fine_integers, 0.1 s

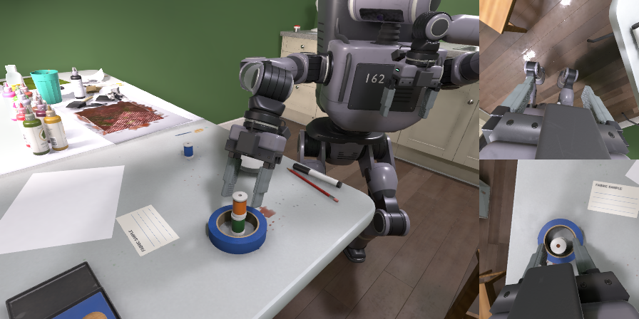R 653 -452 81, 39 -21 -90, -47 -88 0, 51. L 340 -32 154, 0 0 -100, 0 -100 0, 94. Camera 1089 -453 391, -88 -1 -48, -3 100 4
65339,-45223,8109,28663,-7137,6672,5121,34027,-3155,15414,31405,31,-2,9400

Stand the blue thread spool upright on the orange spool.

63809,-44717,10109,28670,-7132,6636,5521,34028,-3151,15445,31405,30,6,9400
